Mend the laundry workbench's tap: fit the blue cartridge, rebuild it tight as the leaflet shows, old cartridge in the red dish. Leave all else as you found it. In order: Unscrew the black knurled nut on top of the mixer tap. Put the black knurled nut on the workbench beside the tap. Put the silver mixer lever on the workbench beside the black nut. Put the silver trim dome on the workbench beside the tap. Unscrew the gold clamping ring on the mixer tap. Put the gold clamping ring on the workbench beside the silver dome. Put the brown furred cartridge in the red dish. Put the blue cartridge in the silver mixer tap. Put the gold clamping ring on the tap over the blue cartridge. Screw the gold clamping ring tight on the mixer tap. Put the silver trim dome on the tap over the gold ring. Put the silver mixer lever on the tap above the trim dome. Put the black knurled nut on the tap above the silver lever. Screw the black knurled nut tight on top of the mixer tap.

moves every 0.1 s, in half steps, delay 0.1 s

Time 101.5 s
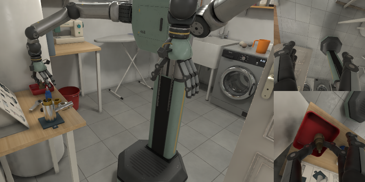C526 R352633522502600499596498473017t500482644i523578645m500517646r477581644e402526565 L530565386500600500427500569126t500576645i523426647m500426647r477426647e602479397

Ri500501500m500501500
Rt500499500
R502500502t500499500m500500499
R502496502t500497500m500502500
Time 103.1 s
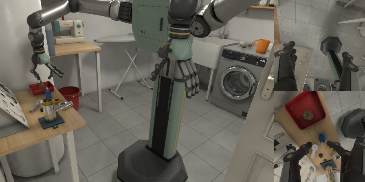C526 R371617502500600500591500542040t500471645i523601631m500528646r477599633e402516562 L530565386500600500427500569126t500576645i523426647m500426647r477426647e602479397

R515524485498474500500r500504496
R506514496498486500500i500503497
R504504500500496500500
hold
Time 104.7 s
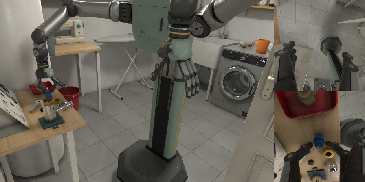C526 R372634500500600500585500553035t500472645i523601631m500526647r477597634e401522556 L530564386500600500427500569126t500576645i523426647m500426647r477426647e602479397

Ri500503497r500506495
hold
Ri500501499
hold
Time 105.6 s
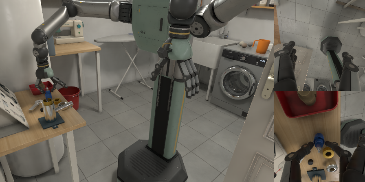C526 R372634499500600500584500554025t500477645i523603629m500520647r477603629e401522556 L530565386500600500427500569126t500576645i523426647m500426647r477426647e602479397

Rt500512496i500496504m500483493r500497502
Rt500521490i500494505m500468483r500495505
Rt500528486i500494505m500461476r500494505
Ri500494505m500462477r500494505
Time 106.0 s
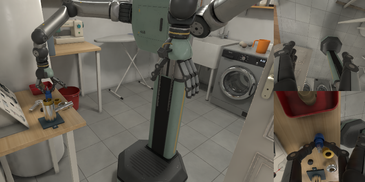C526 R372634499500600500584500554018t500481644i523598633m500516646r477599632e401522556 L530565386500600500427500569126t500576645i523426647m500426647r477426647e602479397

Ri500494505m500462477r500494505
R502492500i500493505r500493505
R504472498m500461477r500493505
R507446490500502500500
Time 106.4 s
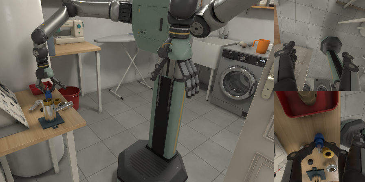C526 R372632499500600500584500554017t500482644i523591639m500516645r477592638e401521556 L530565386500600500427500569126t500576645i523426647m500426647r477426647e602479397

R516426469500504500500i500496503r500496503
R528416444500506500500i500495503r500498501
R537418424500508500500i500496502
R544426417500510500500i500499500r500501499e502462440
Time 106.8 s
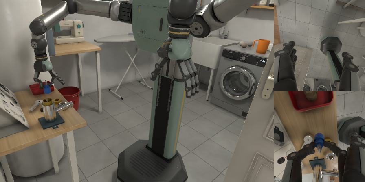C526 R376616490499600499586501551017t500482644i523586642m500516645r477586642e401514552 L530564386500600500427500569126t500576645i523426647m500426647r477426647e602479397

R546436413500510500500i500499501
R546442409500508500500i500496502
R546448407500508498500i500497501e516462409
R549452403500510498500i500501499e523460403
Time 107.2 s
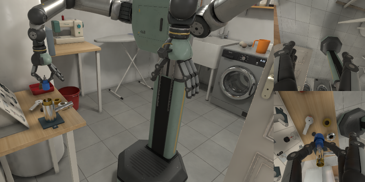C526 R386603470500600499590501545017t500482644i523583643m500516645r477584643e403506536 L530565386500600500427500569126t500576645i523426647m500426647r477426647e602479397

R547462403500510500500i500499500e527474404
R546476407500508500500i500497501e532478406
R540492421500508500500e532488418
R530506442500508502500i500496502
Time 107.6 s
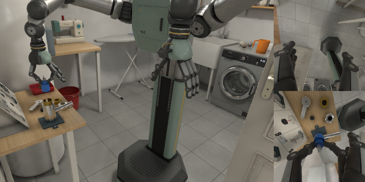C526 R396596449500600500592500538017t500482644i523581644m500516645r477584643e409501517 L530565385500600500427500569126t500576645i523426647m500426647r477426647e602479397

R518520467498506500500
R507524488
R500516502
R500504504
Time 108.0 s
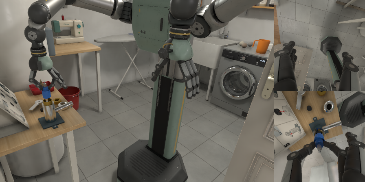C526 R399601442500600500594500535017t500482644i523578645m500516645r477584643e411504512 L530565385500600500427500569126t500576645i523426647m500426647r477426647e602479397

hold
hold
hold
R500500502
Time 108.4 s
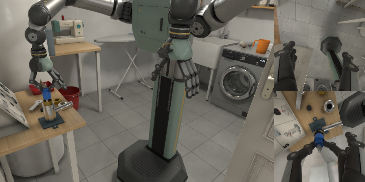C526 R399601442500600499594500535017t500482644i523578645m500516645r477584643e410504512 L530565386500600500427500569126t500576645i523426647m500426647r477426647e602479397

hold
hold
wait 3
R500498504
hold
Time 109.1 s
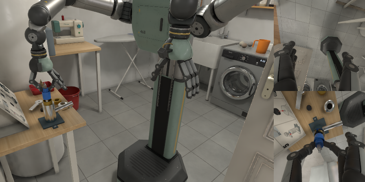C526 R399601442500600499594500535017t500482644i523578645m500516645r477584643e410504512 L530565386500600500427500569126t500576645i523426647m500426647r477426647e602479397

R500498504
hold
hold
R502498504500502500500
R500500504500506498500
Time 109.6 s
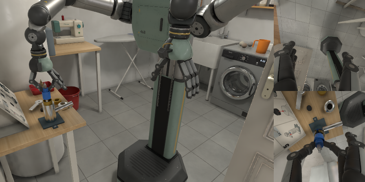C526 R399601442500600499594500534017t500482644i523578645m500516645r477584643e410504512 L530565386500600500427500569126t500576645i523426647m500426647r477426647e602479397

R498502504500510498500
R500506504502508498500
R502508502
R502508502
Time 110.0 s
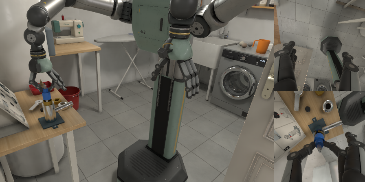C526 R398603442501600500596498530017t500482644i523578645m500516645r477584643e410506511 L530565386500600500427500569126t500576645i523426647m500426647r477426647e602479397

R500508502
R500508504
R502508504
R502508502
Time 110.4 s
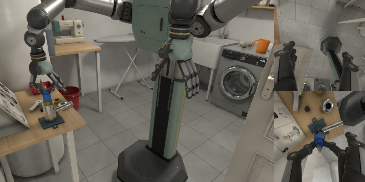C526 R398605442501600501595498530017t500482644i523578645m500516645r477584643e410507511 L530565386500600500427500569126t500576645i523426647m500426647r477426647e602479397

R500508502
R500508504
R500508504
R502508502
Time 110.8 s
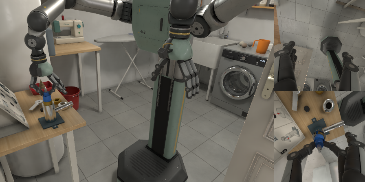C526 R398607442501600500595498530017t500482644i523578645m500516645r477584643e410508511 L530565385500600500427500569126t500576645i523426647m500426647r477426647e602479397

R502508502
R500508502
R500508502
R502508502
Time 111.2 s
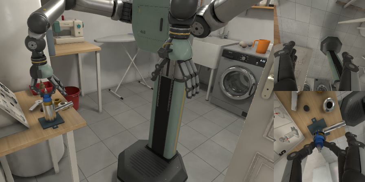C526 R398609442501600500596499530017t500482644i523578645m500516645r477584643e410510510 L530565386500600500427500569126t500576645i523426647m500426647r477426647e602479397

R502510504
R500510504
R500508504
R500508502
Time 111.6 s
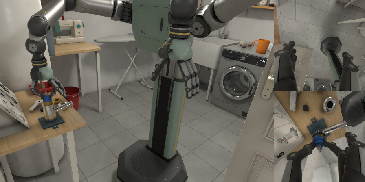C526 R398612442501600500595498530017t500482644i523578645m500516645r477584643e410511510 L530565385500600500427500569126t500576645i523426647m500426647r477426647e602479397

R500506504
R500504504
hold
hold
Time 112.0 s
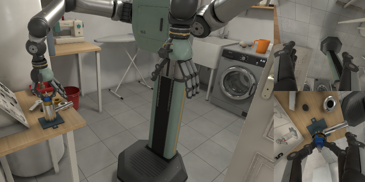C526 R398613442501600500595499530017t500482644i523578645m500517645r477584643e410512510 L530565386500600500427500569126t500576645i523426647m500426647r477426647e602479397

R502500504500498500500t500520491m500469484r500503498
Rt500507498m500489496r500501499
R500500504498498500500t500499500m500500501r500501500
Rm500501500
Rt500499500
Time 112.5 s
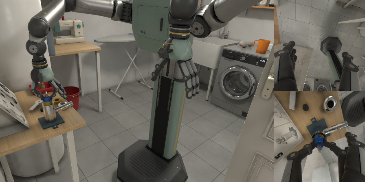C526 R398613442501600500595499531020t500480644i523578645m500518646r477583644e410512510 L530565385500600500427500569126t500576645i523426647m500426647r477426647e602479397

Rm500500499
R502498502t500497500i500505498m500503500r500504498
R502490502t500492500i500511494m500508500r500508495
R502468502t500487500i500516490m500511500r500512492
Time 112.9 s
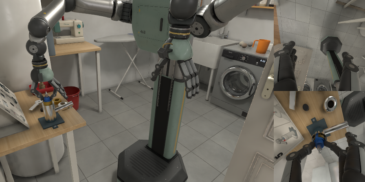C526 R398613442502600500595499531024t500478644i523580644m500521646r477587641e410511510 L530565386500600500427500569126t500576645i523426647m500426647r477426647e602479397

R500448502t500486500i500517489m500512500
R500442506500496500500t500487501i500513491m500512501r500505496
R499452516502492500500t500490501i500508493m500510501r500504497
R493476542500486500500i500504496r500504497e492476532
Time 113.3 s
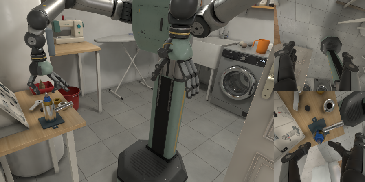C526 R398602443501600500594499533053t500464645i523599632m500535647r477595636e410505513 L530565386500600500427500569126t500576645i523426647m500426647r477426647e602479397

R485502569500478500500t500496500i500504497
R480528593500472500500i500502498r500504496
R477548605498470500500i500504496r500504496
R477560607498468500500i500502498
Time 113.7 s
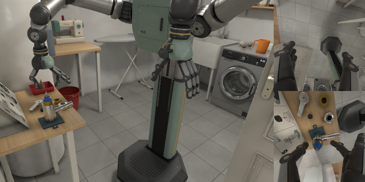C526 R395605459501600500587499549062t500459645i523600631m500539647r477598633e404505530 L530565385500600500427500569126t500576645i523426647m500426647r477426647e602479397

R477566601500466502500r500502498e481538577
R482574593500466502500e485548569
R484580583500468500500e488558565
R488578563500470500500e493554542
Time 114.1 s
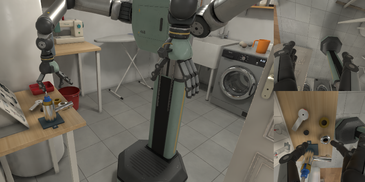C526 R390621480500600500571500570062t500459645i523602629m500539647r477596635e401515547 L530565386500600500427500569126t500576645i523426647m500426647r477426647e602478397

R491572545500474502500
R496556526500480502500
R499536508500486502500
R500520502e498522496
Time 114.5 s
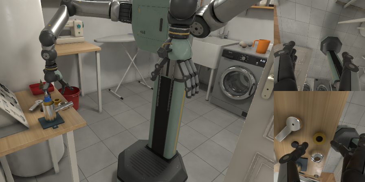C526 R388635489500600500558500582062t500459645i523602629m500539647r477596635e401522549 L530564386500600500427500569126t500576645i523426647m500426647r477426647e602479397

Re498518502
hold
R502498502498500500500
hold
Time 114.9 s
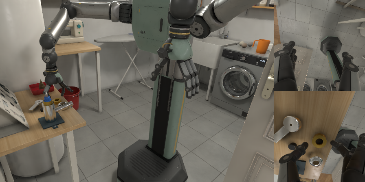C526 R388637489500600500556501583062t500459645i523602629m500539647r477596635e401524550 L530564386500600500427500569126t500576645i523426647m500426647r477426647e602479397

R502498500
hold
hold
hold
R502498500
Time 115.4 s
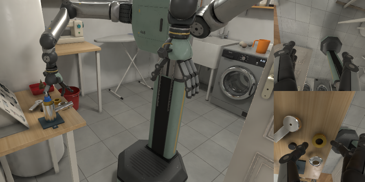C526 R388637489500600499556501583062t500459645i523602629m500539647r477596635e401524550 L530565386500600500427500569126t500576645i523426647m500426647r477426647e602479397

hold
R502498500
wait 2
R502510500t500501500m500498500r500507494
R504522500t500505500i500498502m500493499r500506495
R504524500t500501500i500501500m500499500r500506494
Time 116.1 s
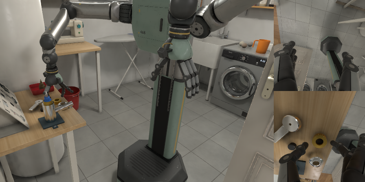C526 R389639488500600499556501583059t500460645i523602629m500537647r477598633e401525549 L530565386500600500427500569126t500576645i523426647m500426647r477426647e602479397

R502518500t500501500
R502510500m500502500r500504496
Rr500504496
R502500502r500504496
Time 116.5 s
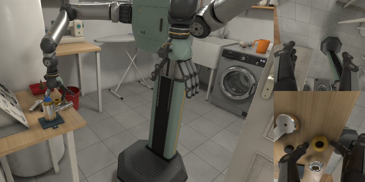C526 R389643488500600499556501583058t500461645i523602630m500537647r477598633e401527548 L530565386500600500427500569126t500576645i523426647m500426647r477426647e602479397

hold
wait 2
R502500502500498500500t500502500i500501499m500498500r500504496
Rt500505500m500495500
R500498502t500509500m500491500
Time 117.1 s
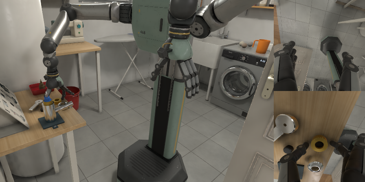C526 R389643488500600499556501583055t500462645i523601630m500535647r477598633e401527548 L530565386500600500427500569126t500576645i523426647m500426647r477426647e602479397

R500498502t500511500m500494500
Rt500508499i500500499m500489498r500503497
Rt500501500i500501498m500499500r500504496
Rt500508498i500501499m500487497r500504497
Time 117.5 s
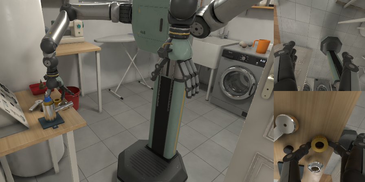C526 R389643488500600499556501583043t500469645i523599633m500530647r477598634e401527548 L530565386500600500427500569126t500576645i523426647m500426647r477426647e602479397

Rt500518495i500499500m500473491r500501499
Rt500526491i500497503m500462484r500497502
R502494500500498500500t500524492i500495504m500465486r500494505
R502472500500492500500i500495503m500467487r500494505
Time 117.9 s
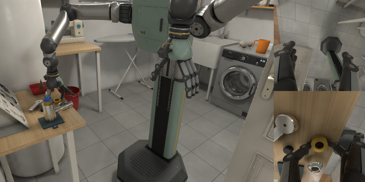C526 R389643488500600499555501583040t500471645i523595636m500528646r477596635e401527548 L530565386500600500427500569126t500576645i523426647m500426647r477426647e602479397

R502444496500484500500t500521493i500495503m500469488r500493505
R505416484500468500500i500495503m500470489
R508398472500452500500t500520494i500493504m500471490
R511392461502442500500t500519494i500493504m500472490r500496502
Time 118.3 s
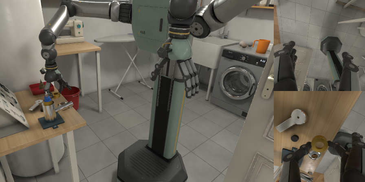C526 R389626485500600499534501594040t500471645i523588640m500528646r477589640e401518550 L530564386500600500427500569126t500576645i523426647m500426647r477426647e602479397

R513392451502434500500i500494504r500495503e507438462
R514398441500428500500i500495503m500473491r500495503e509438453
R514404435500424500500t500518495r500495502e514440445
R517408429500422500500i500499500r500497501
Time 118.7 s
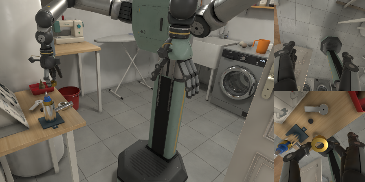C526 R392604472500600499480501598040t500471645i523581644m500528646r477583643e403505541 L530565386500600500427500569126t500576645i523426647m500426647r477426647e602478397

R519414423500422500500r500497501
R522430417502424500500i500499500r500496502
R520446415500426500500i500498501
R517474423500430500500
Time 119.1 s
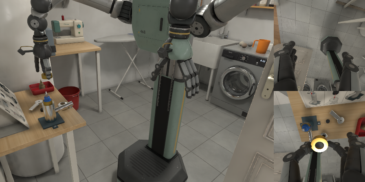C526 R396587452500600500425501566040t500471645i523580644m500528646r477579645e409495524 L530565385500600500427500569126t500576645i523426647m500426647r477426647e602479397

R516506435500434500500i500497501
R513546455500442500500
R506574474498452500500
R503582490498470500500
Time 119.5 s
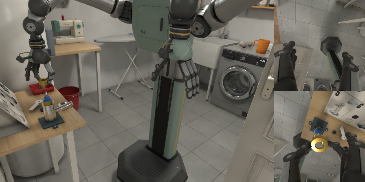C526 R398597443501600501406500533040t500471645i523577645m500528646r477578645e412498512 L530565385500600500427500569126t500576645i523426647m500426647r477426647e602479397

R500572500498488500500
R500552504
R500534504
R502516504
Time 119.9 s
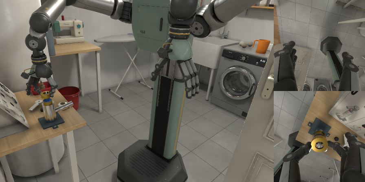C526 R398609442501600500404501528040t500471645i523577645m500528646r477578645e412505509 L530565386500600500427500569126t500576645i523426647m500426647r477426647e602479397

hold
R500500502
hold
hold
